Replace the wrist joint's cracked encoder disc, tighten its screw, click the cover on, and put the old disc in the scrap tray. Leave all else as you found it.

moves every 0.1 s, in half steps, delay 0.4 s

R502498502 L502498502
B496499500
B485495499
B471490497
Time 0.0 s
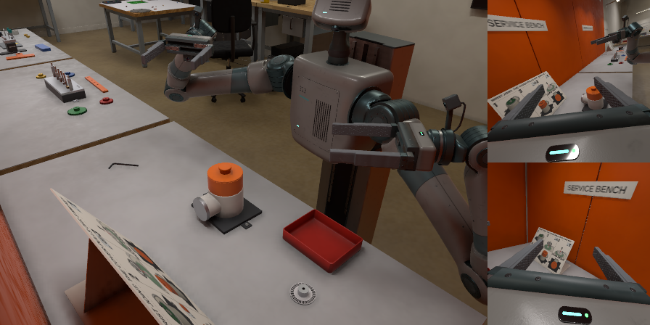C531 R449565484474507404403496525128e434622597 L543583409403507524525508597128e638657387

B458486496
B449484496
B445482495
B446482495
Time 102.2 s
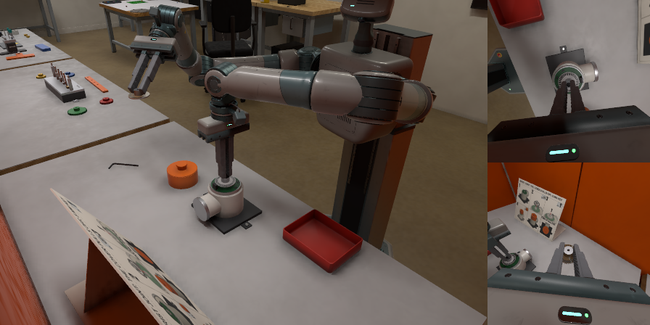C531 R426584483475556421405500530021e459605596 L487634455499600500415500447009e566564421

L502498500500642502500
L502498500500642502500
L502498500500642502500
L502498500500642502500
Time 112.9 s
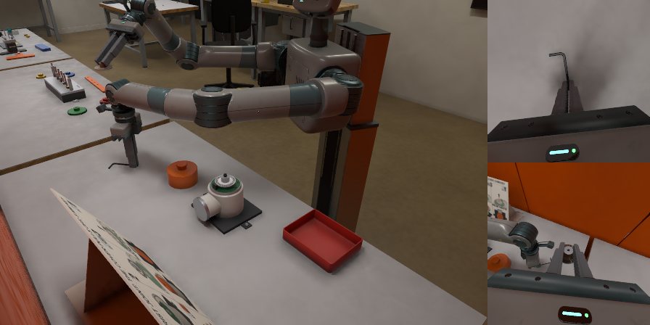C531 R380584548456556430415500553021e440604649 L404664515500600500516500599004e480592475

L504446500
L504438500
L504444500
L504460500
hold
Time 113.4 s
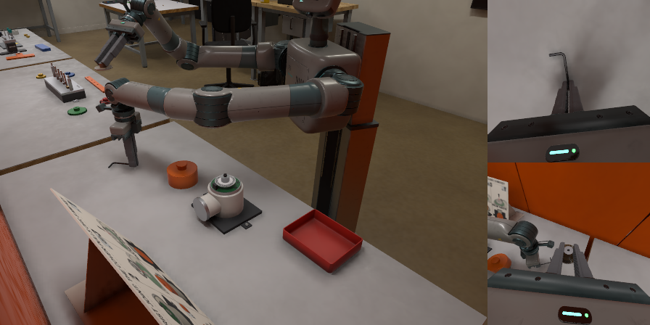C531 R380584548456556430415500553021e440604649 L404663515501600500517500599004e480591476

hold
hold
hold
L502486500
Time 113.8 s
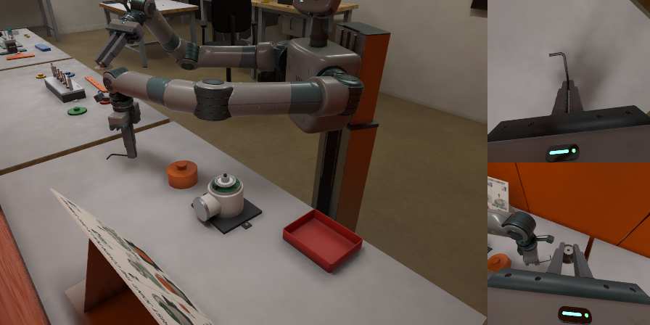C531 R380584548456556430415500553021e440604649 L404654515500600500516500599004e480587476

L502470500
L502446500
L504428500
L504426500
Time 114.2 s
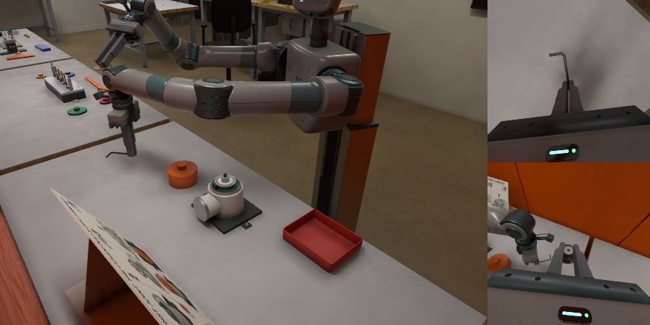C531 R380584548456556430415500553021e440604649 L404653515500600500517500599004e480586476

L506438498
L516460494506498502500
L530476485512496502500
L555484470524492503500
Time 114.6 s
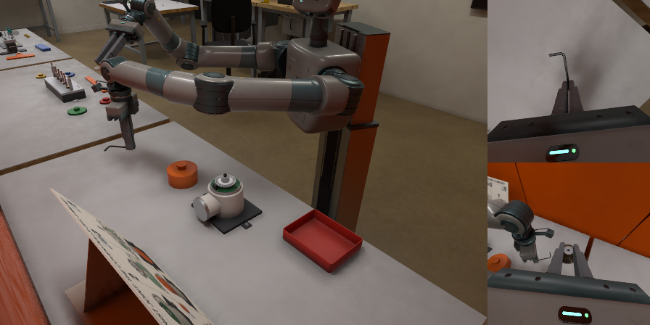C531 R380584548456556430415500553021e440604649 L404645515500600500517500599004e480583477

L579484460534492503500
L599480451542490505500
L608478447546488505500
L612476444548488505500
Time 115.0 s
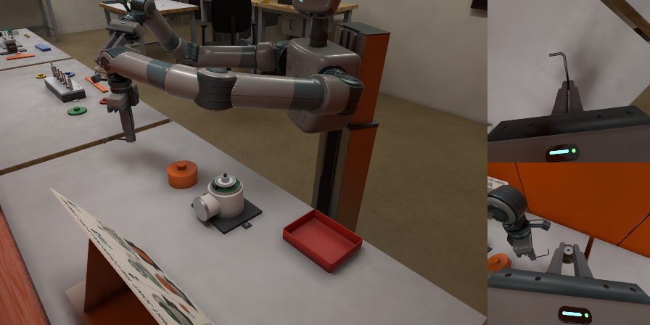C531 R380584548456556429415500553021e440604649 L406639514499600503515497599004e482579474

L614476444550488502500e628546362
L614476444550488502500e636548374
L612474444550488504500e643552386
L612474444550488504500
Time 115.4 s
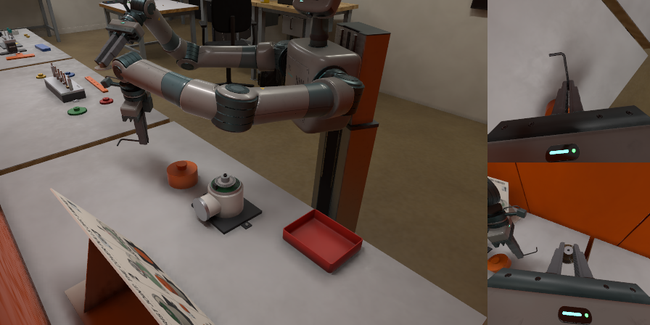C531 R380584547456556429415500553021e440604649 L420636506495597524510476597004e495582451

L612472442550488504500
L612472442550488504500
L612472442548488505500
L612470442548488505500
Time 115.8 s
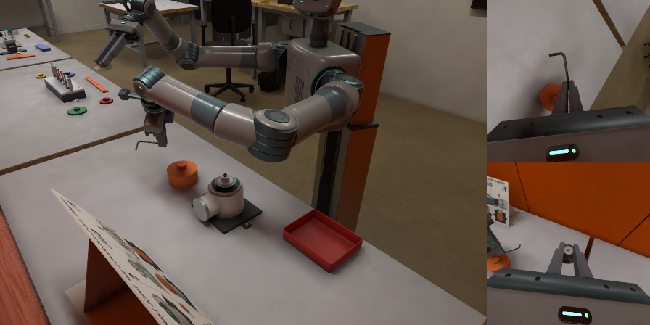C531 R380584547456556430415500553021e440605649 L438633497491587549505452587004e516589430

L610470441548488505500
L610470441550488504500
L610468439550488504500
L610468439548488505500
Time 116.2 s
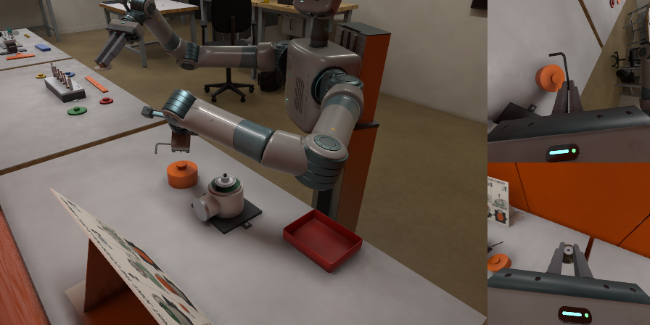C531 R380584547456556430415500553021e440605649 L453629489485573567501433574004e541598416

L608466439548488505500
L608466439548488507500
L608466437548488507500
L608468437548488507500
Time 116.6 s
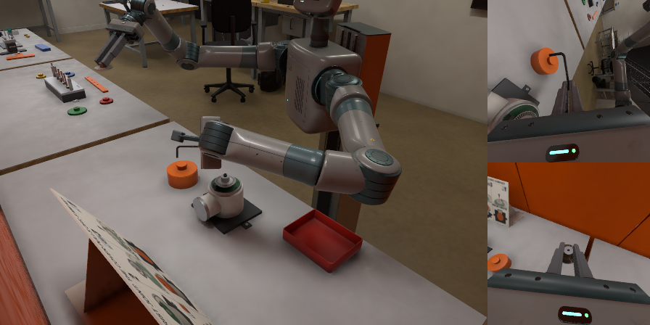C531 R380584547456556430415500553021e440605649 L473625478478549584498414550004e568603410

L606472439546490507500
L591490457542490505500
L569510478534492505500
L540526501524494503500
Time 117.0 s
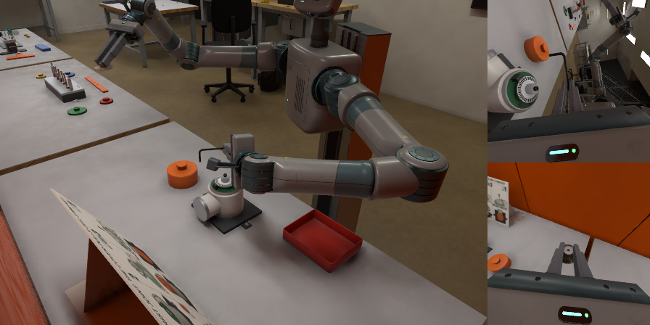C531 R380584547456556430415500553021e440605649 L490620467470525592498403526004e592602410

L516532515
L504524516
L500514512
hold
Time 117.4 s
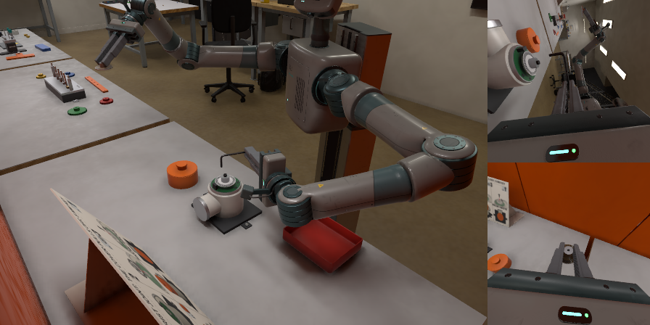C531 R380584547456556430415500553021e440605649 L503619461465503594500400504004e608597413

hold
L502498504
hold
hold
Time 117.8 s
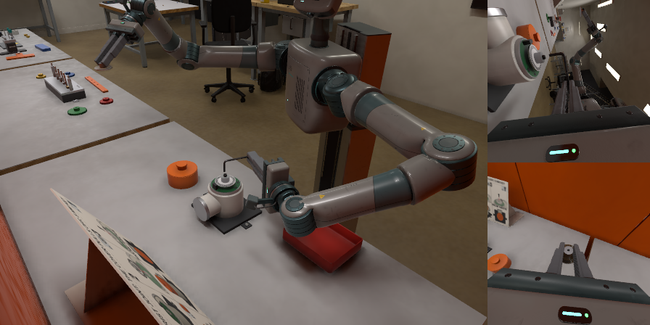C531 R380584547456556430415500553021e440605649 L504623462464499593501400500004e609597413

hold
L500496504
L500496506
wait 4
L500500502
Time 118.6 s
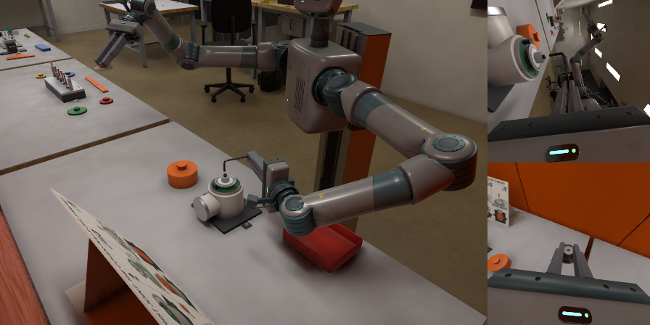C531 R380584547456556430415500553021e440605649 L504623463464500593501400500004e609597413

L502502502
L502504502
L504506502
L504508502
L504508502
L502508502
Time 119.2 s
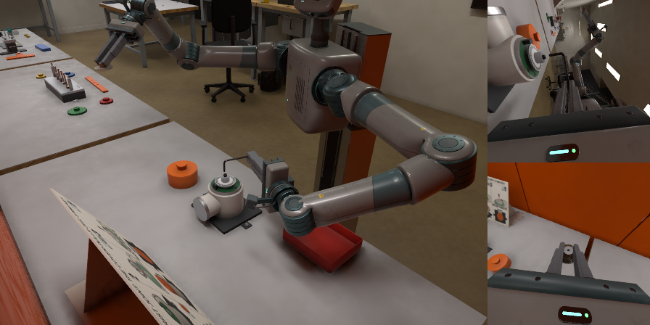C531 R380584547456556430415500553021e440605649 L504623463464500593501400500004e609597413

L502508504
L502506504500500498500
L502506504
hold
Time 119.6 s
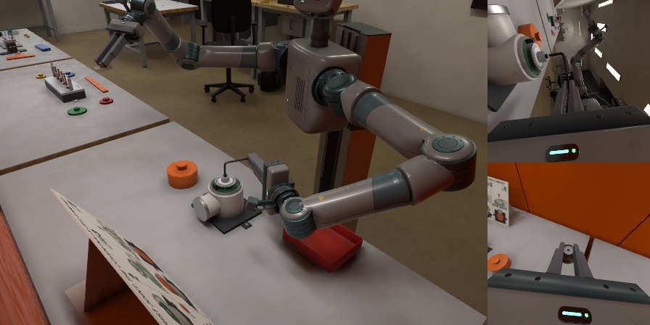C531 R380584547456556430415500553021e440605649 L504625463464500593501400500004e609597413

L500504502
hold
hold
L500500502500500500514
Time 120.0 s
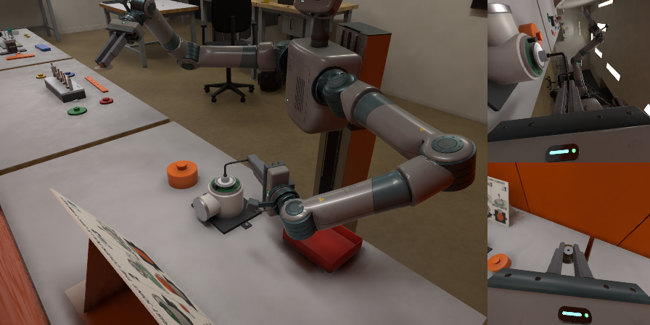C531 R380584547456556430415500553021e440605649 L505626463464500593500400500004e608597413

L500500502500500500508
hold
hold
L502496504498500500515
L502498504494500498500
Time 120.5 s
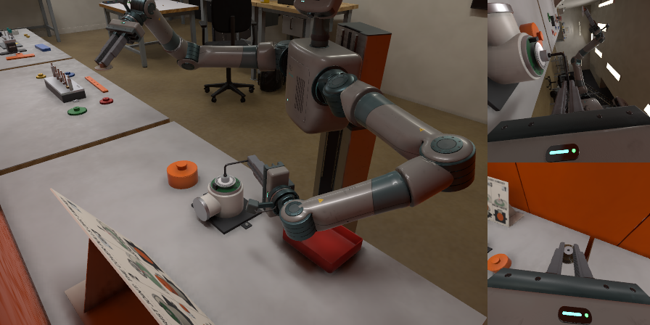C531 R380584547456556430415500553021e440605649 L505626463464500593500400500010e608598413

L502498504488500494515
L500502506478500491500
L500502506468500487504
L500504508462500485500
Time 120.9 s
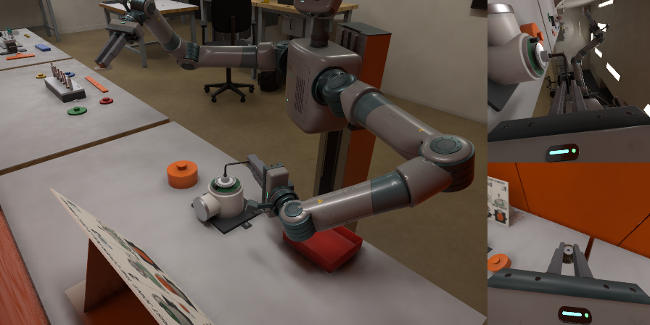C531 R380584547456556430415500553021e440605649 L504626463464500593500400500014e608598413

L500504506457500483503
L500506506455500483500
L500506502453500483503
L500506502453500483500
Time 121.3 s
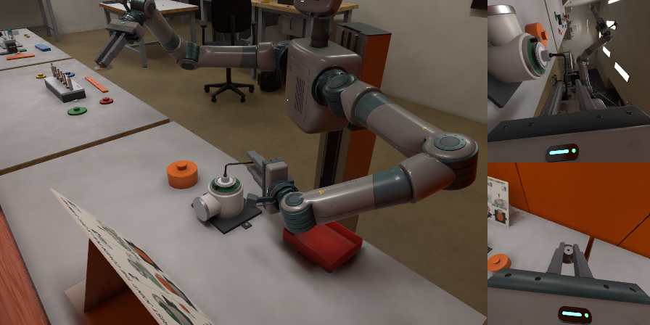C531 R380584547456556430415500553021e440605649 L504627463464510593496401509033e610596414

L502504502453498481500
L502504502453498481500
L502504500453498481503
L502504500453500483500
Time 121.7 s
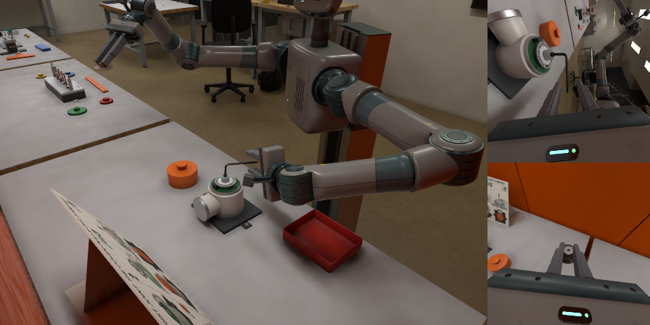C531 R380584547456556430415500553021e440605649 L504628464467535588487406533039e611594414

L502502500453500483500
L502502500453500483500
L502502500453500481500
L500502498453500481500e419520484
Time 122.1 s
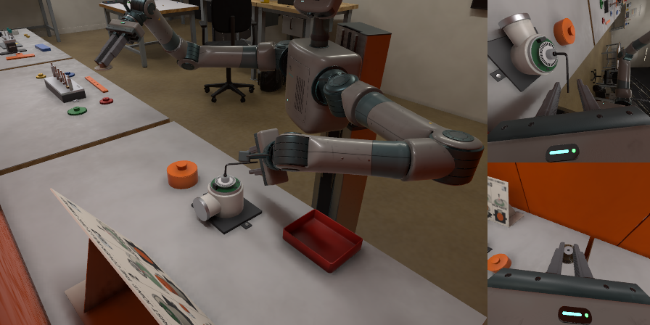C531 R380584547456556430415500553021e440605649 L504629464471559575478419555042e609594413

L500500498455500481503
Re498500498 L502500498455500483500e406510487
L502498498453500483494
L502498498453500483500
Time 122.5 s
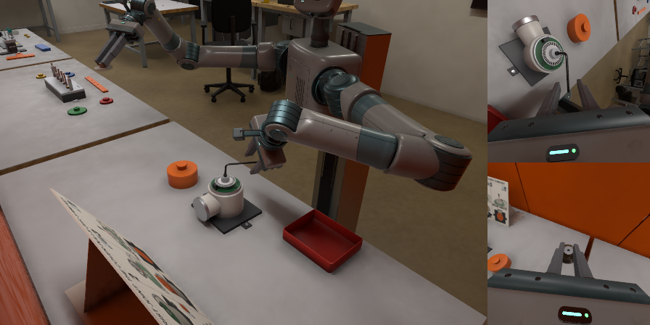C531 R380584547456556430415500553021e440605649 L505630464478579558472438573042e601597411

L502496498453500481500
L502494498453500481500
Re500502498 L504494498455500483500e394484505
L502494498464500487500
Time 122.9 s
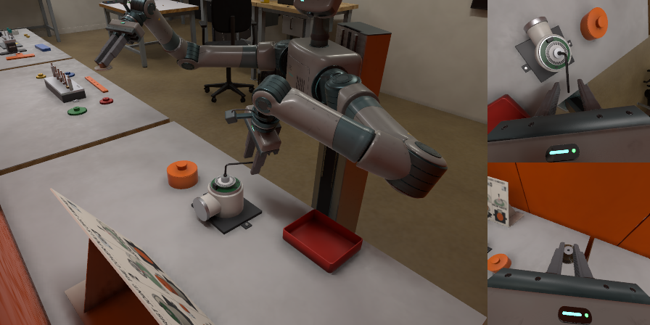C531 R380584547456556430415500553021e440605649 L505631463486592536467461586040e588599409

L502494498474500491503e440478508
L502494500484500494500
L502496500492500496496
hold
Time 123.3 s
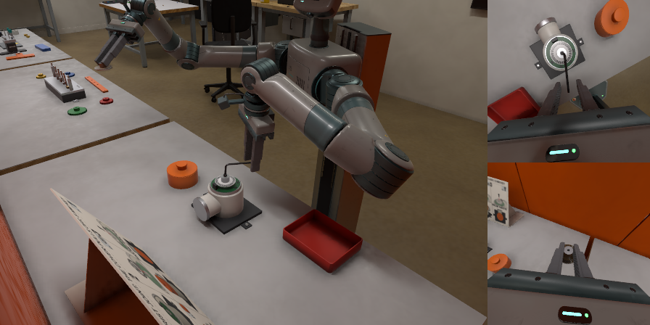C531 R380584547456556430415500553021e440604649 L505630462496599512464487593039e570599409

L502498502
hold
L502498502500500500462
hold
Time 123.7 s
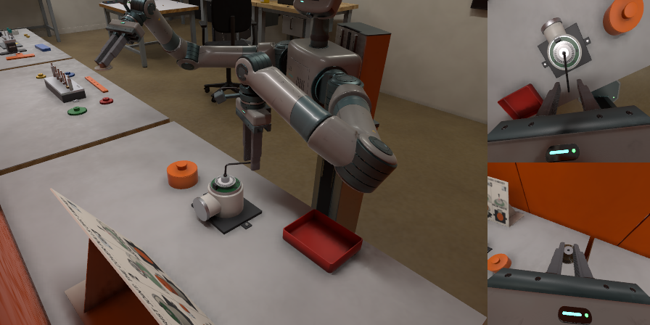C531 R380584547456556430415500553021e440605649 L505630462500600500464500593038e563596410

hold
hold
hold
hold
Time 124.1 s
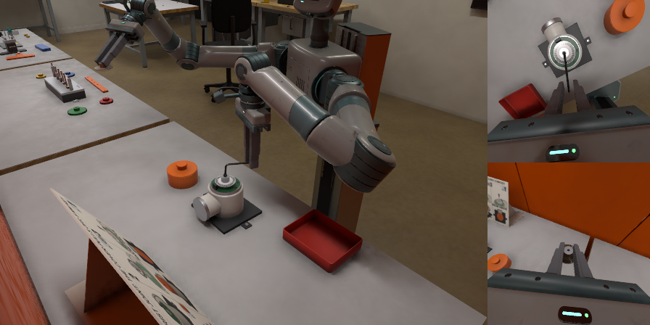C531 R380584547456556430415500553021e440605649 L505630462500600500464500593008e563596410

hold
hold
L502500502
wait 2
L506500492500514500500e516492498
L509498482500530500500e526488497
L511498474500544500500
L509496468500550500500
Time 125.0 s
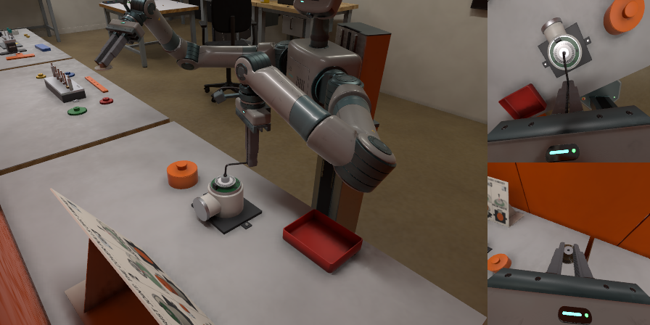C531 R380584547456556430415500553021e440605649 L505630462500600500464500593004e563596410

L507496466498552500500
L505494466498552500500
L503494464498552500500
L501494464498552500500
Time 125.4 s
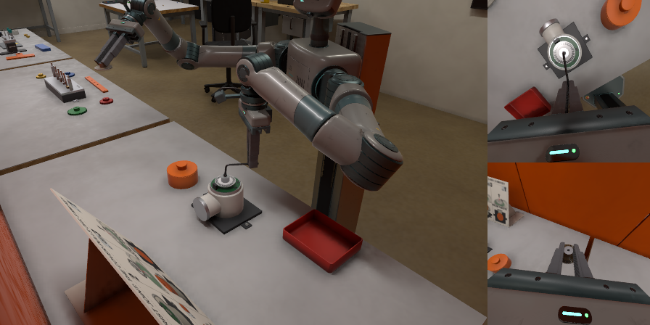C531 R380584547456556430415500553021e440604649 L505630460499600501476499597004e567594410

L497494464498552502500
L495494464498552502500
L493494464498554502500
L489492464498554504500
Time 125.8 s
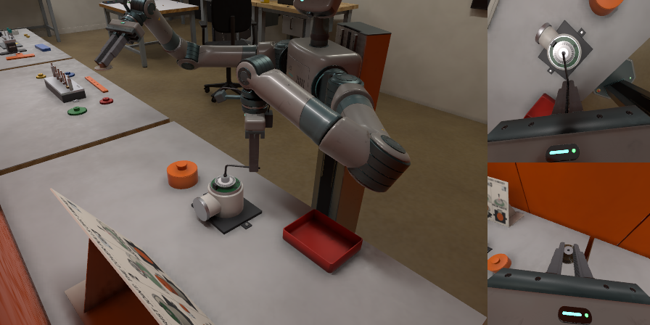C531 R380584547456556430415500553021e440604649 L506630454500600501504499600004e570595409

L487494466498554504500
L485494466498554504500
L483494469498554504500
L481494469498554502500
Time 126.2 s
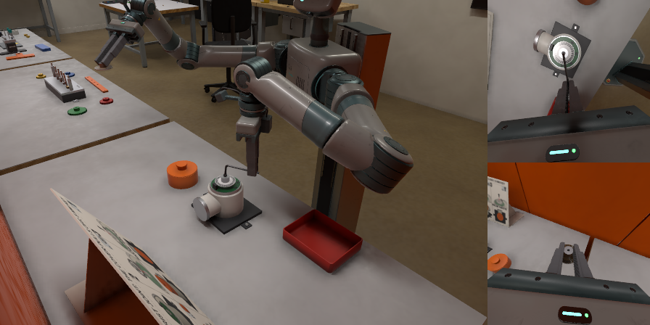C531 R380584547456556430415500553021e440604649 L505629449501600501532499595004e572596409

L477496471498554502500e490500500
L475496473498554502500e490492500
L473496473498554504500e488486502
L471496475498554504500e484488502
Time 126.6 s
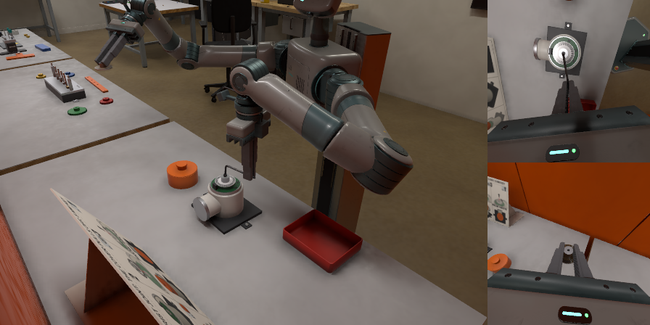C531 R380584547456556430415500553021e440604649 L503629445501600501555499584004e571597409

L469496477500556504500
L467498479500556504500e480492503
L465498481500556504500e480488503
L466498485500556504500e480488503
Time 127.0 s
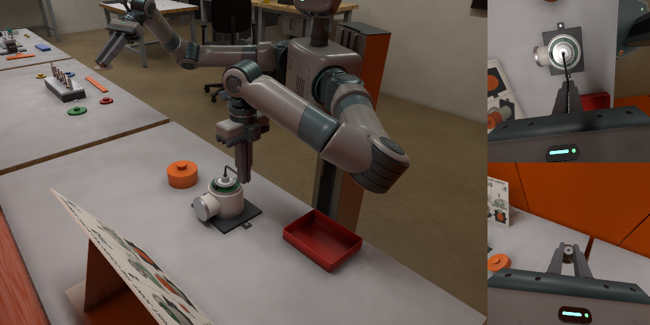C531 R380584547456556430415500553021e440604649 L499629440502600500578499563004e570596409

L464498487498556504500e478490503
L462498489500556504500e474484505
L462498491500556504500e472486505
L460498495500556504500e470490505
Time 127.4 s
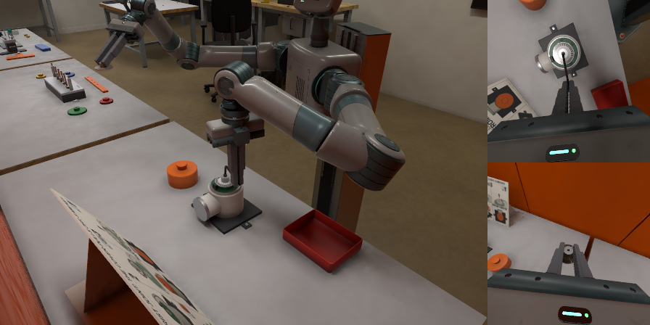C531 R380584547456556430415500553021e440604649 L494629437501600501593498538004e567594410

L460500497500556504500e472490505
L458500501500556504500e470482507
L458500503500558504500
L458500507500558504500
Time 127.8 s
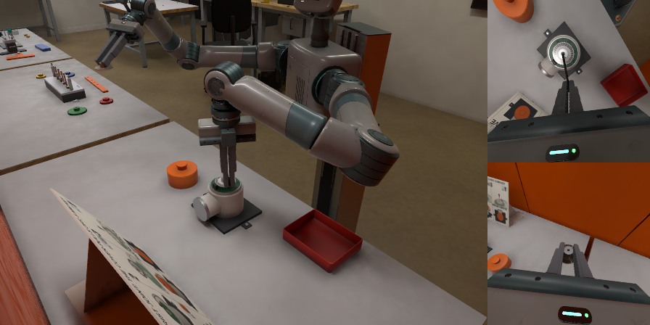C531 R380584547456556430415500553021e440605649 L489629436502600500599498511004e563592410

L458500509500558504500
L458500513500558504500
L459500517502558504500e468494507
L461500519502558504500e470480509
